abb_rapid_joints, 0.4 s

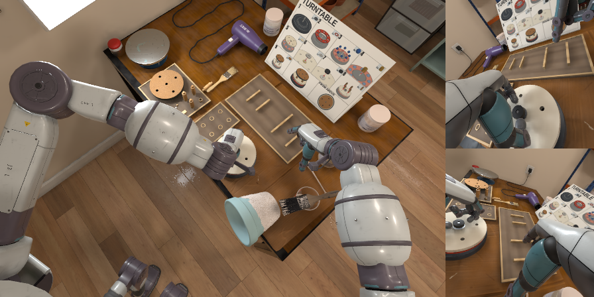R joints 131 52 -98 82 113 -52 -16, 865 -250 867, -12 13 -98, 74 68 0, 85, tips 21 -14 152, 21 130 153, 9 54 93. L joints 141 19 -115 106 62 -76 111, 761 -55 814, 0 -2 -100, -96 -29 1, 23, tips 25 -28 133, 25 -89 135, 9 -54 92. Torso joints 285. Base. Camera 481 -184 1695, 29 18 -94, 51 -86 -1
T_ROB_R: MoveAbsJ [130.6,51.5,-98.5,82.3,112.8,-52.1,-16.1], vmax, fine, tool0;
T_ROB_R: g_MoveTo 84.9;
T_ROB_R: Set_thumb [21.5,-13.6,151.9];
T_ROB_R: Set_index [21.4,129.6,152.7];
T_ROB_R: Set_middle [8.9,53.9,92.7];
T_ROB_L: MoveAbsJ [141.4,19.0,-115.0,105.5,62.2,-75.6,110.8], vmax, fine, tool0;
T_ROB_L: g_MoveTo 23.2;
T_ROB_L: Set_thumb [24.5,-27.9,133.1];
T_ROB_L: Set_index [24.9,-88.7,134.9];
T_ROB_L: Set_middle [8.6,-54.2,92.4];
Set_torso [285.3];
Set_base [0.0,0.0,0.0];

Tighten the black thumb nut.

T_ROB_R: MoveAbsJ [130.4,51.4,-98.5,82.3,112.8,-51.9,-16.1], vmax, fine, tool0;
T_ROB_R: Set_thumb [21.5,-13.2,152.5];
T_ROB_R: Set_index [21.4,129.8,152.6];
T_ROB_R: Set_middle [8.9,53.9,92.8];
T_ROB_L: MoveAbsJ [137.6,9.0,-111.7,91.7,79.3,-99.6,142.7], vmax, fine, tool0;
T_ROB_L: g_MoveTo 23.3;
T_ROB_L: Set_thumb [24.3,-27.1,133.1];
T_ROB_L: Set_index [24.9,-88.8,134.9];
T_ROB_L: Set_middle [8.6,-54.2,92.5];
Set_torso [287.5];
Set_base [0.0,0.1,0.0];
